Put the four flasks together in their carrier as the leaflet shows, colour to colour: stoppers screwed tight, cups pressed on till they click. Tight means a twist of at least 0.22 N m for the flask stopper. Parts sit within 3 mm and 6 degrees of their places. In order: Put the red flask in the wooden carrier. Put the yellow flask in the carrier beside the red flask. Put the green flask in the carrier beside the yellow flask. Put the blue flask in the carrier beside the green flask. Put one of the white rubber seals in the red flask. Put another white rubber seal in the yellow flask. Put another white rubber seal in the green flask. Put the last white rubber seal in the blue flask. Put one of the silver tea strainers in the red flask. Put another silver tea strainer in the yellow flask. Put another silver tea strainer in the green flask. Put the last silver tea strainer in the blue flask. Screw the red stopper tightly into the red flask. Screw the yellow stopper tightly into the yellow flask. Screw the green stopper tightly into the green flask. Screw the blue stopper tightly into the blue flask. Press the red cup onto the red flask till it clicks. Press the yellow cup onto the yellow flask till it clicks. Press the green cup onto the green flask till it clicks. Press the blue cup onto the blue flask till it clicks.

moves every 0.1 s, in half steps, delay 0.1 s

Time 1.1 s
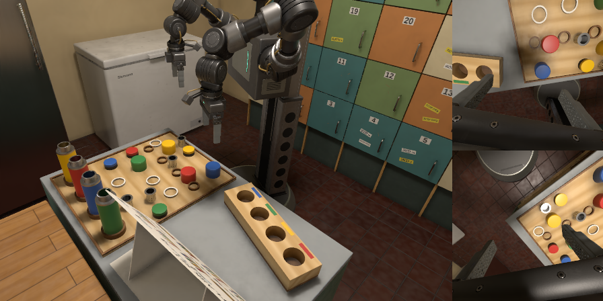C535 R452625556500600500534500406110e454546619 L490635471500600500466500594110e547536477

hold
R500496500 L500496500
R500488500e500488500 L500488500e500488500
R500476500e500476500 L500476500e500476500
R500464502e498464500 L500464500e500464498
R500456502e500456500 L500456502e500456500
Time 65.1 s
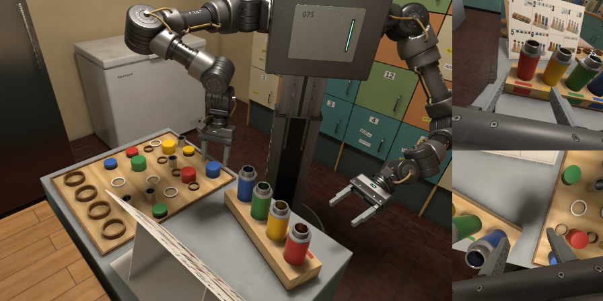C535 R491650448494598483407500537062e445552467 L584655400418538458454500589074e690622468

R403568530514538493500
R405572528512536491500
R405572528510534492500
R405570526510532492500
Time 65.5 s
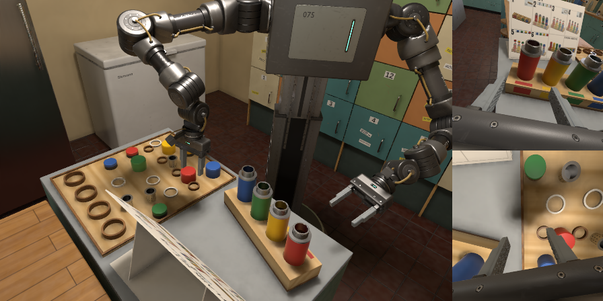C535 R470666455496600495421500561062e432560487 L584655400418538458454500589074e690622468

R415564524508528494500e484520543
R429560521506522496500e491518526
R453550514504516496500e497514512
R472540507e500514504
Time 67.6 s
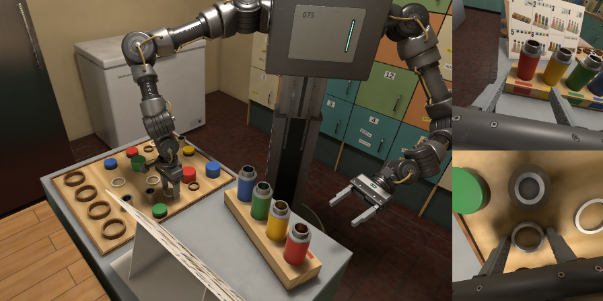C535 R454694459500600500433500574060e433575491 L584655400418538458454500589074e690623468

R500498500500500500460
R500500500500500500490
R500496500500500500490
R500478500500500500490
R500458500
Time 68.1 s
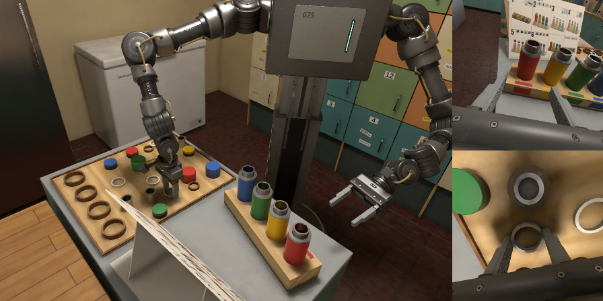C535 R454693459500600500433500574051e433574491 L584655400418538458454500589074e690623468

R500442500
R500440502
R500458500
R500482500
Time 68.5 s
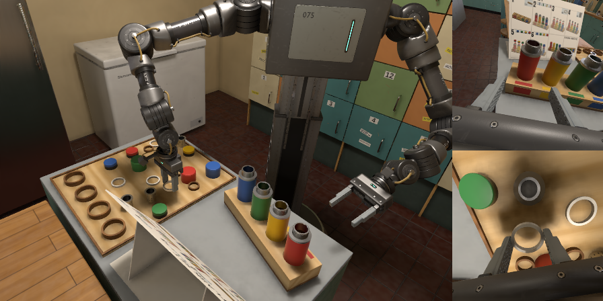C535 R454682459500600500433500574051e430568495 L584655400418538458454500589074e690622468

hold
hold
hold
R514494489
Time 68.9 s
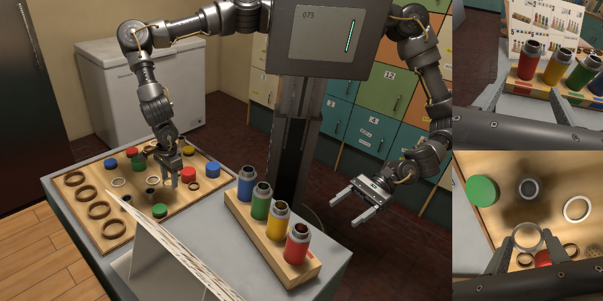C535 R454681459500600500433500574051e430568495 L584655400418538458454500589074e690623468

R531486477
R552476458
R570468445
R581462436e537490422
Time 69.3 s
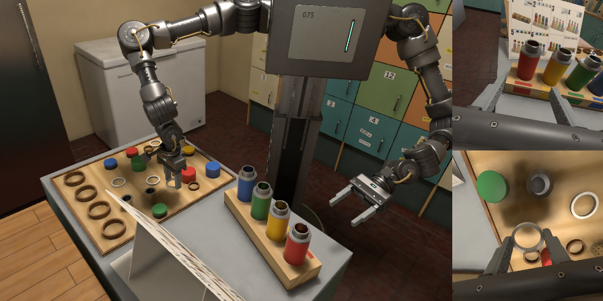C535 R461678454500600500433500574051e433567488 L584655400418538458454500589074e690623468

R587460432
R589460430
R591458430
R589458430
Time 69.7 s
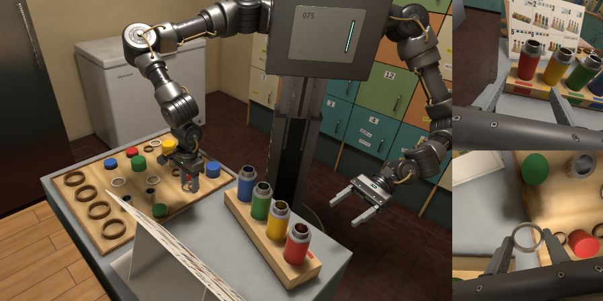C535 R477671440500600500433500574051e442565472 L584655400418538458454500589074e690623468

R589456430
R589456430
R589454430
R587454430e579474429
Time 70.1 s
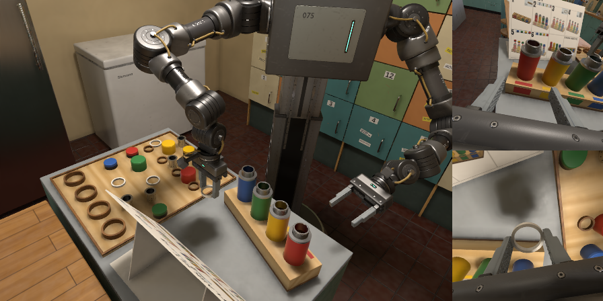C535 R495662427500600500433500574051e455563458 L584655400418538458454500589074e690623468

R589450430
R587450432
R587450432
R587454432e594464446
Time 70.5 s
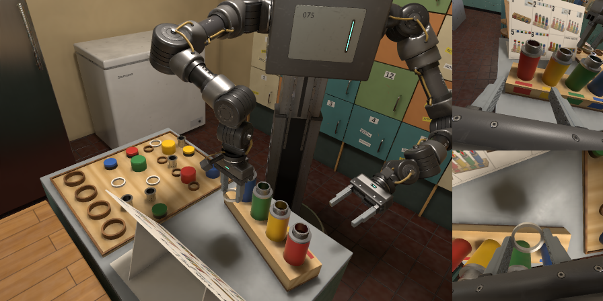C535 R512653413500600500433500574051e471557446 L584655400418538458454500589074e690623468

R589458430e602458450
R591466428e610466455
R595476430
R597490430
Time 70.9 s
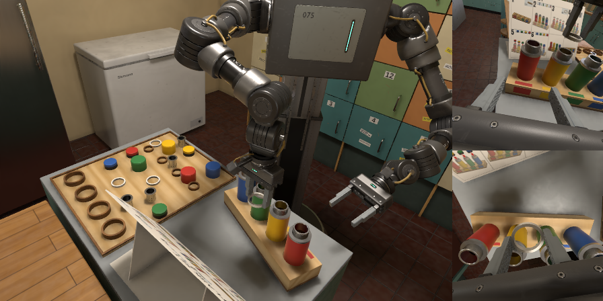C535 R529645399500600500433500574051e492551437 L584655400418538458454500589074e690622468

R595502434
R586510442
R570516453
R547522468
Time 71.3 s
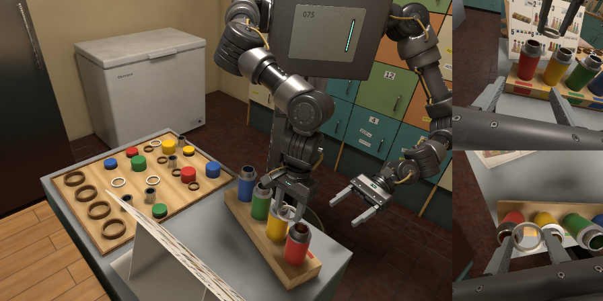C535 R547645387500600501433500574051e516554433 L584655400418538458454500589074e690622468

R529522481
R512514491
hold
hold
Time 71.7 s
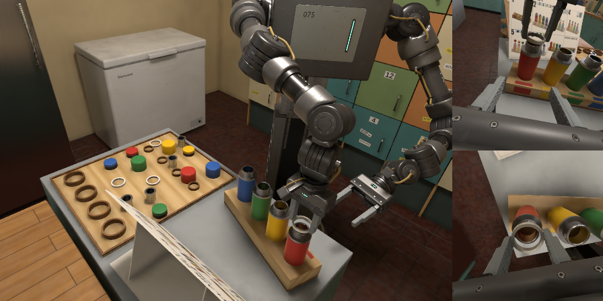C535 R552649384500600500433500574051e523558433 L584655400418538458454500589074e690622468

R500500500
hold
hold
R498502500
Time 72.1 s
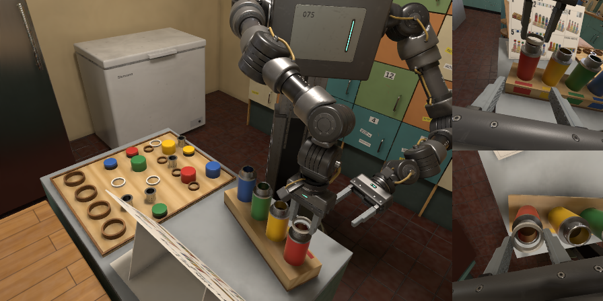C535 R552649384500600500433500574051e523558433 L584655400418538458454500589074e690622468

R498504500500502500500
R498508500500516500500
R500508498500530500500
R500510500500538502500
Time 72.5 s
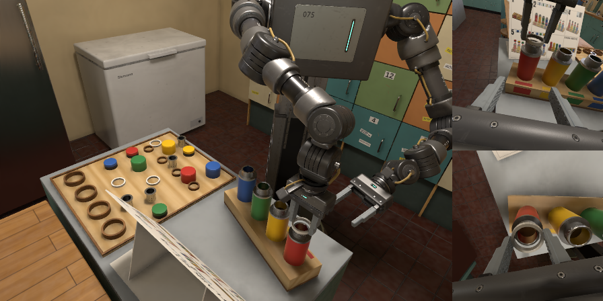C535 R552650384500600500438500578051e524559434 L584655400418538458454500589074e690622468

R500510500500538502500
R502508502500526500500
R500504500
hold
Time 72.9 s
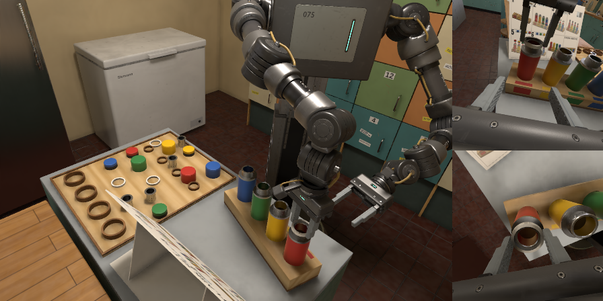C535 R552652384500600500455500589051e525561434 L584655400418538458454500589074e690622468

hold
hold
R500508500
R500514500
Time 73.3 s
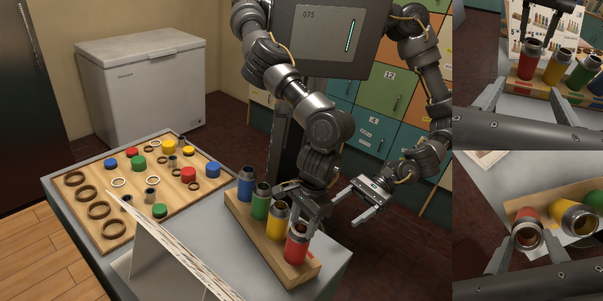C535 R552652383500600500455500589051e525562434 L584655400418538458454500589074e690622468

R500518500
R500516500500500500514
R500510500500500500511
hold
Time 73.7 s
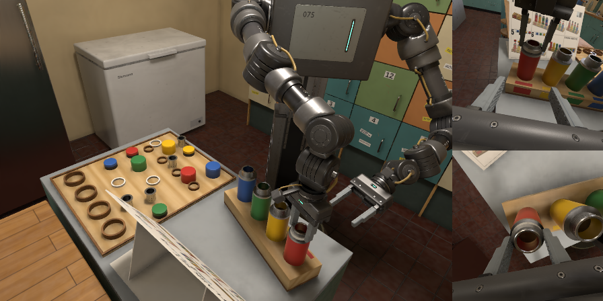C535 R552655383500600500455500589063e526564434 L584655400418538458454500589074e690622468

hold
R500496500
R500484500
R496470502
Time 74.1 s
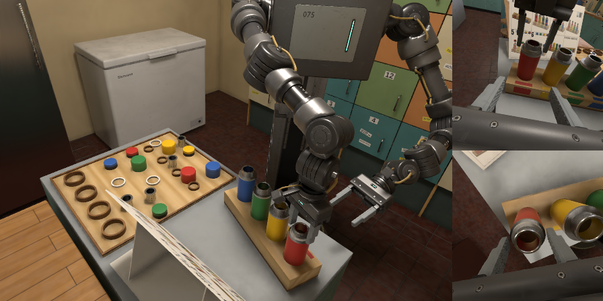C535 R552655383500600500455500589062e526563434 L584655400418538458454500589074e690622468

R483462513
R465464526
R438470541500498500500e390454499
R418478556500496500500e372456507
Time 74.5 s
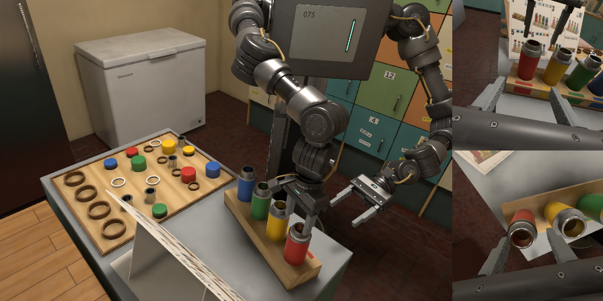C535 R546648387500600500455500589062e512557433 L584655400417537458454500589074e690622468

R405488566502494500500e367468520
R403496570502494500500e371484526
R403504572502494500500 Le498500498
R403510572502494500500
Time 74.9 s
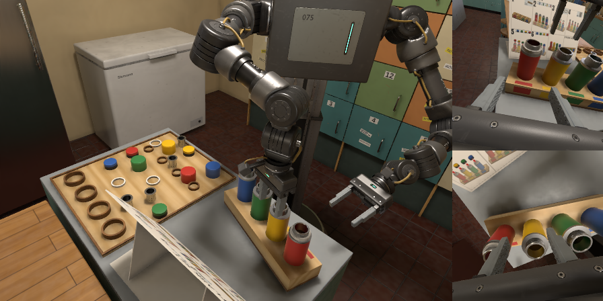C535 R528647400499600500452500587062e487552438 L584655400418538458454500589074e691624468

R405516574502494500500
R405528576502494500500
R407528574500492500500
R409532574500492500500
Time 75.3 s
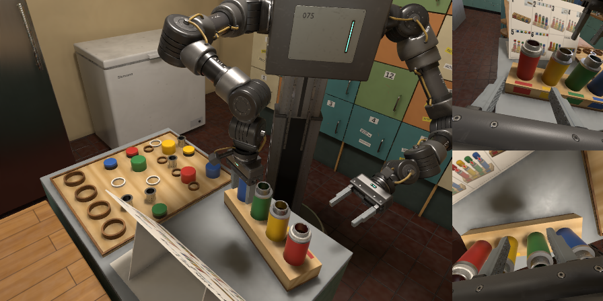C535 R510651415500600500448500585062e467553447 L584655400418538458454500589074e690623468

R411534574500492500500e409528568
R411536574502494500500
R411536574502494500500
R411536574500492500500
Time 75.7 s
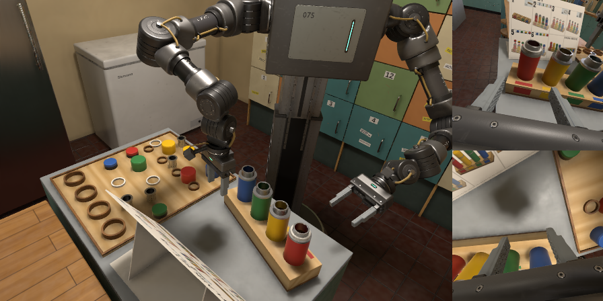C535 R492657429500600500444500583062e451558461 L584655400418538458454500589074e690623468

R411534572500492500500
R411532572500492500500
R409530572500494500500
R409530574500494500500e444502590
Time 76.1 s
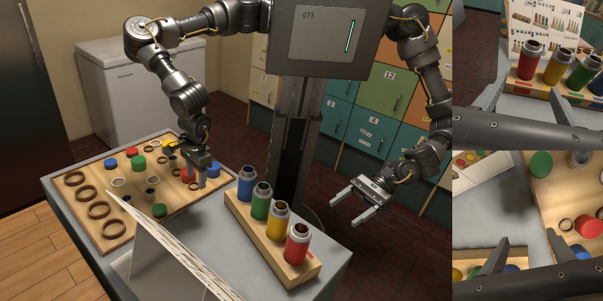C535 R475664443500600500439500580062e438561477 L584655400418538458454500589074e690623468

R409530574500494500500e450498590
R409530572500492500500
R409530572500494500500
R411530572500494500500
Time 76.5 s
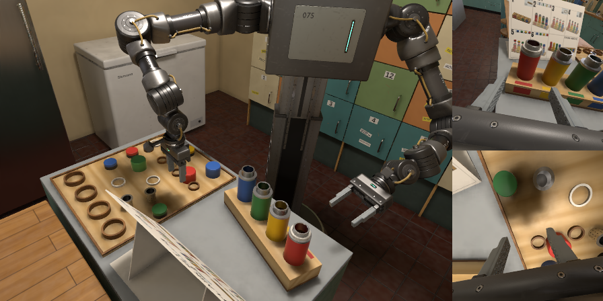C535 R457670457500600500436500577062e429561495 L584655400418538458454500589074e690623468

R411530572500494500500
R413532570
R425532561500496500500
R440532549
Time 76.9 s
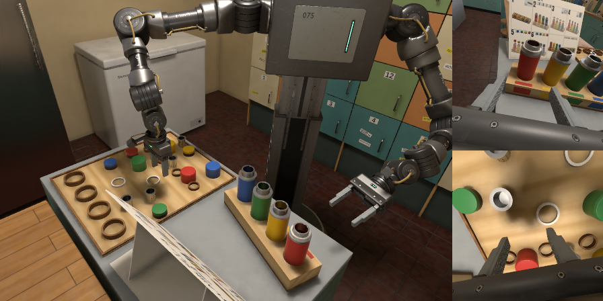C535 R441676471500600500433500575062e425562510 L584655400418538458454500589074e690623468

R459528532
R475524519
R488514511
hold
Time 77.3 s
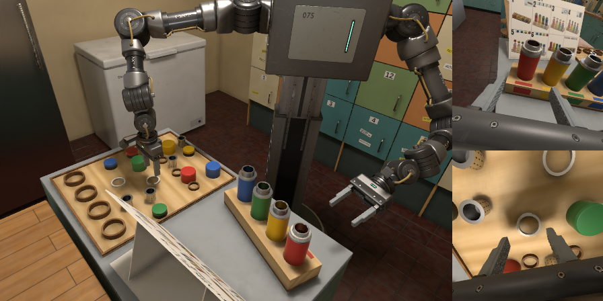C535 R435681475500600500433500574062e424563513 L584655400418538458454500589074e690623468

hold
R502500500
hold
hold
R500516500
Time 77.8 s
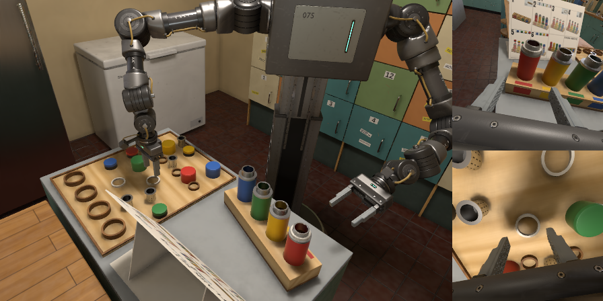C535 R435681475500600500433500574062e424563513 L584655400418538458454500589074e690623468

R500534500500498500500
R498548500
R498550498e509532482
R498544498
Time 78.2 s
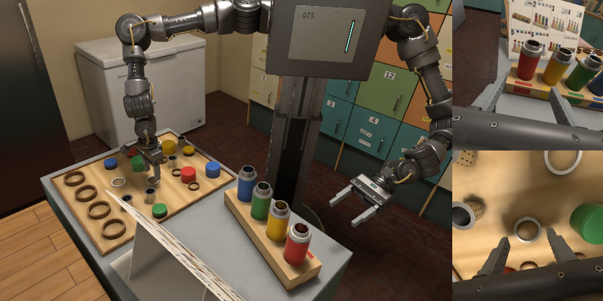C535 R434689475500600500432500574062e426567509 L584655400418538458454500589074e690623468

R500534500
R500518500
hold
hold
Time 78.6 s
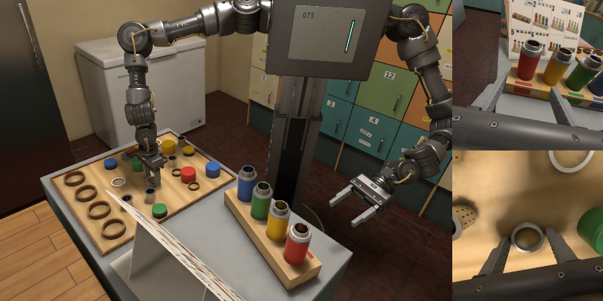C535 R434693475500600500432500574062e427571507 L584655400418538458454500589074e690623468

R500500500500500500460
R500500500500500500460
R500500500500500500460
R500500500500500500460
R500500500500500500490
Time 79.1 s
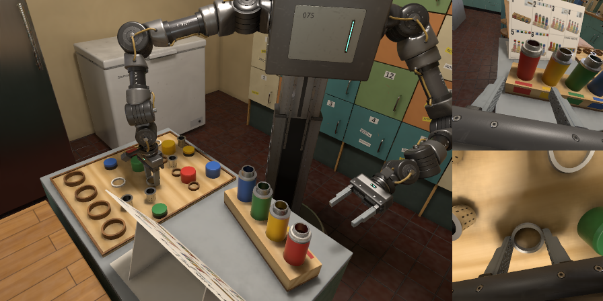C535 R434694475500600500432500574050e427571507 L584655400418538458454500589074e690623468

R500500500500500500490
R500496500498500500490
R500478500
R500458500
R502440500
R502438502
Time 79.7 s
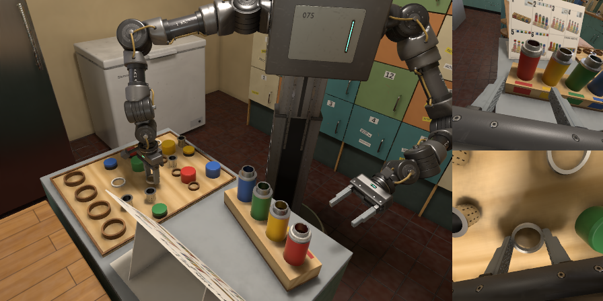C535 R434688475500600499432500574050e425567511 L584655400418538458454500589074e690623468

R502458500502500500500
hold
hold
hold
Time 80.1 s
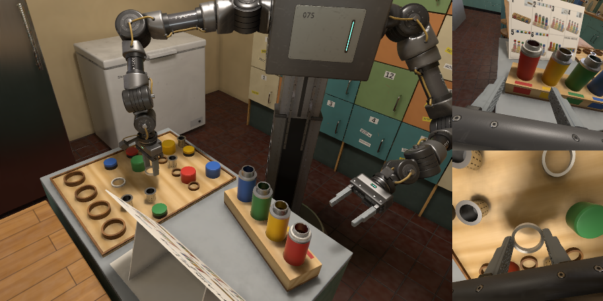C535 R435681475500600500432500574050e424564513 L584655400418538458454500589074e690623468

hold
R516494491
R533486479
R558476457
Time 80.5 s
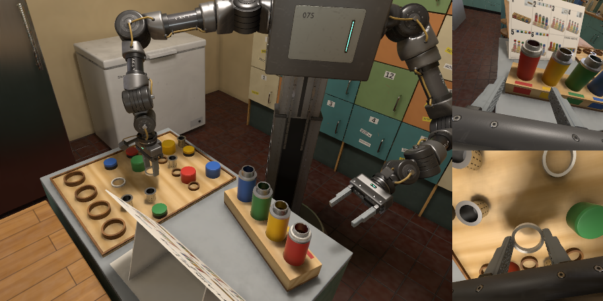C535 R436681474500600500432500573050e425564512 L584655400418538458454500589074e690623468

R574470447
R589466436
R595464436e521498423
R599462434
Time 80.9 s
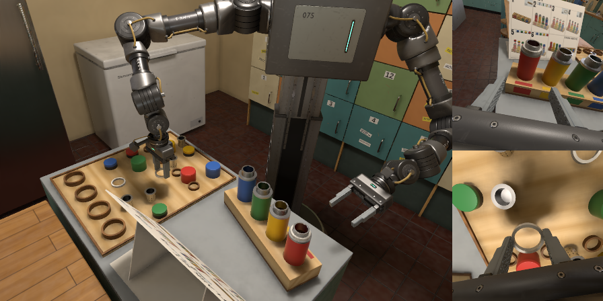C535 R451675464500600500432500574050e427565501 L584655400418538458454500589074e690623468

R599460432
R597460432
R597458432
R597456434
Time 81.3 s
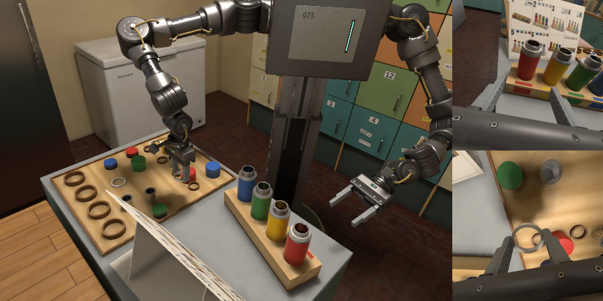C535 R470668451500600500432500574050e434564484 L584655400418538458454500589074e690623468

R599456434e556482406
R597454434
R595452434
R593450434
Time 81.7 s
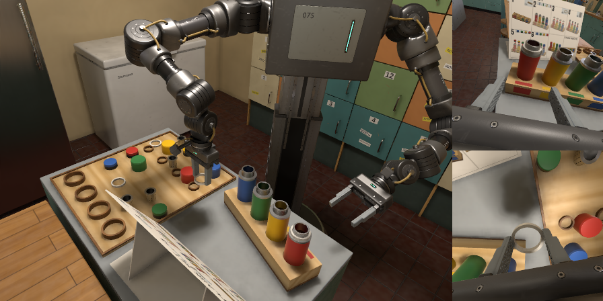C535 R488659437500600500432500574050e446561466 L584655400418538458454500589074e690623468

R593450436
R593452436e585462422
R595454436e591454424
R599462434e597460428
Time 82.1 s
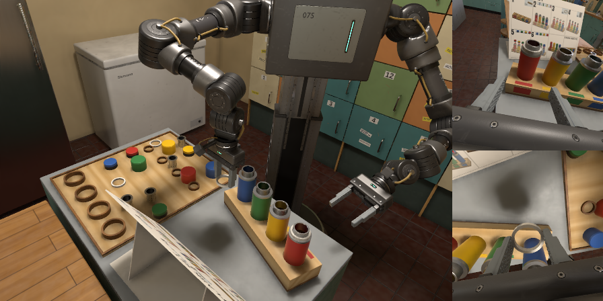C535 R507649425500600500432500574050e462554451 L584654400418538458454500589074e690622468

R603474436
R605486435
R605498439e612488449
R594508448e604492459
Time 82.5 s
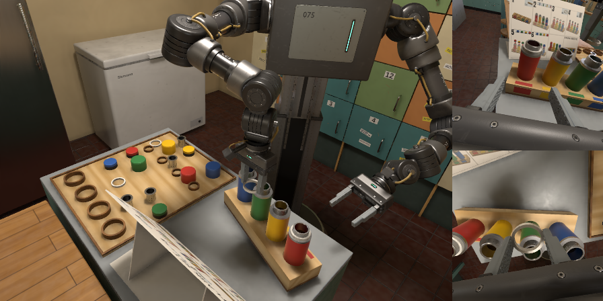C535 R527645412500600501432499574050e482551440 L584655400418538458454500589074e690623468

R578514455e591498468
R555520470
R533522483
R514514493
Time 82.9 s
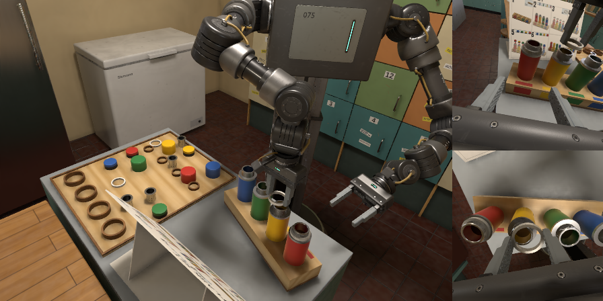C535 R541648404500600501432499574050e497552435 L584655400418537458454500589074e690623468

R504506498
hold
hold
hold
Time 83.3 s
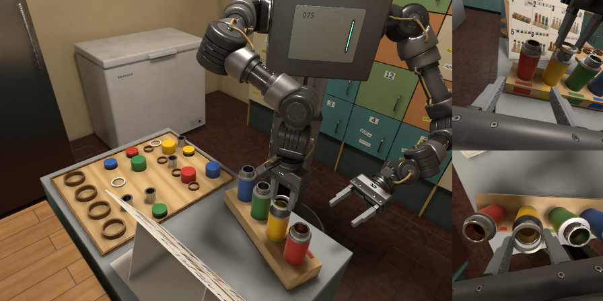C535 R542649404500600500432500574050e497553435 L584655400418538458454500589074e690623468

R500504500
R498506500500504500500
R498510500500516500500
R498508500500530500500
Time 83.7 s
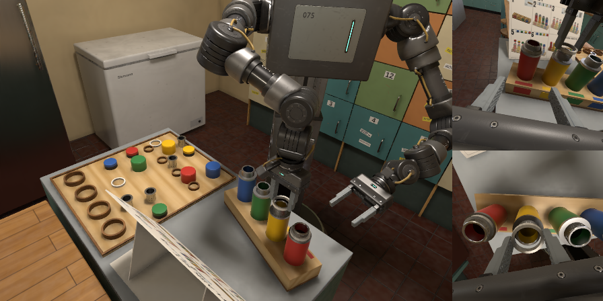C535 R542650404500600500433500574050e497554435 L584655400418538458454500589074e690623468

R500510502500540500500
R500508502500540500500
R500506500500526500500
R500502500
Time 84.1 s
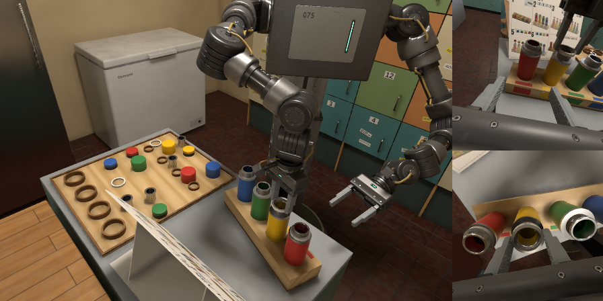C535 R542652404500600500454500589050e497557435 L584655400418538458454500589074e690623468

hold
hold
hold
R500508500
R500516500
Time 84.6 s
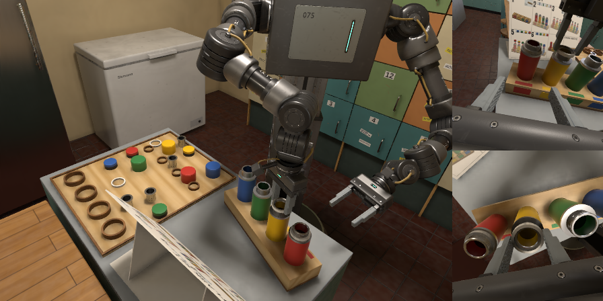C535 R542652404500600500456500590050e497557435 L584655400418538458454500589074e690623468

R500520500
R500516500500500500515
R500510500500500500512
hold
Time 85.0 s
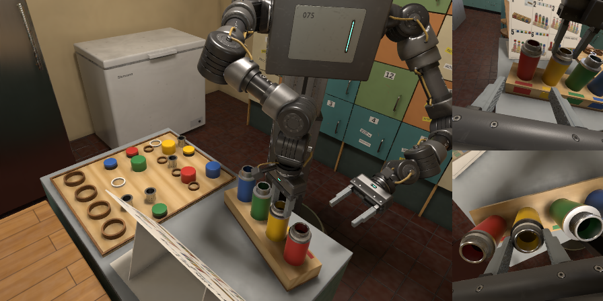C535 R542655404500600500456500590052e498560435 L584655400418538458454500589074e690623468

hold
R500496500
R500482500
R496466502
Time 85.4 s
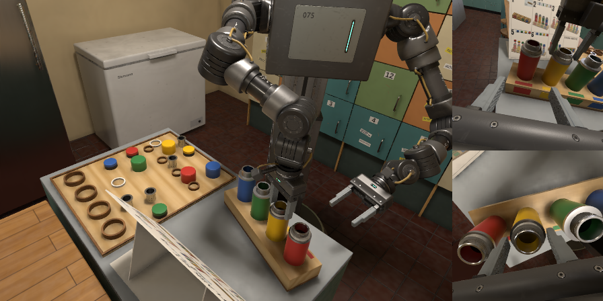C535 R542655404500600500456500590062e497559435 L584655400418538458454500589074e690623468

R478460511
R457464520500498500500
R427474533
R406482542500496500500e403478534
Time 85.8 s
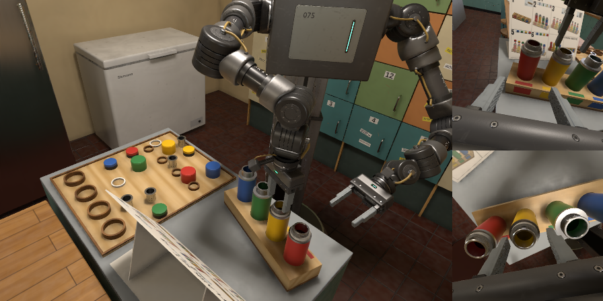C535 R537648406500600500455500589062e488554438 L584655400417537458454500589074e690623468

R390492549500496500500e394482541
R388502553500494500500e394488547
R388508553500494500500
R390514553500494500500
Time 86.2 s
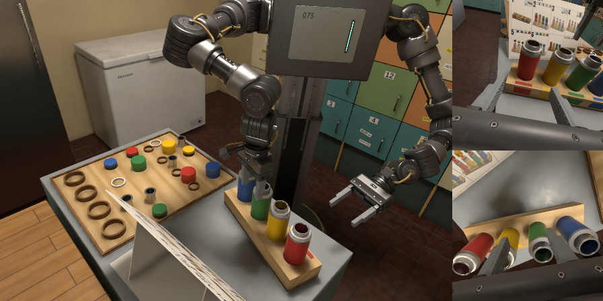C535 R516647415500600499452501588062e468552447 L584655400418538458454500589074e690623468

R390520553502494500500
R390526555502492500500
R392528553502492500500
R394530553500492500500e429508571
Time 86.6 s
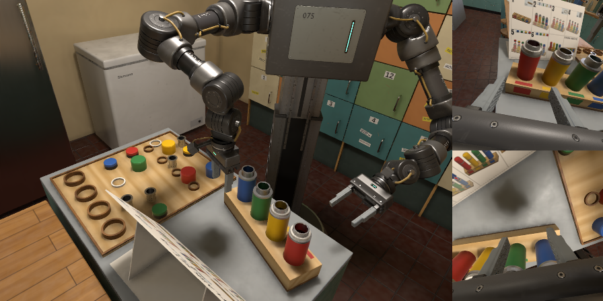C535 R495651426500600500448500585062e450554461 L584655400418538458454500589074e690623468

R396534553500494500500
R394534555500494502500
R394532553500494502500
R392532553500492500500
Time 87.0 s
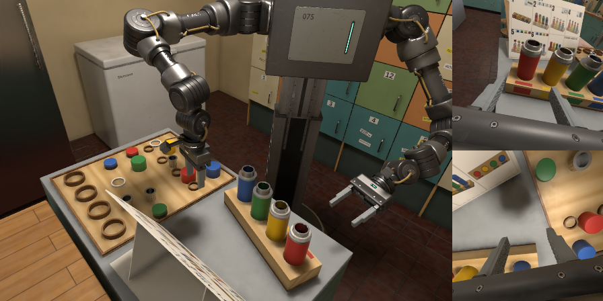C535 R474657436500600500444500583062e438556476 L584655400418538458454500589074e690623468

R392532553500492500500e453504582
R392532553500492500500
R394530553500494500500
R394530555500494500500
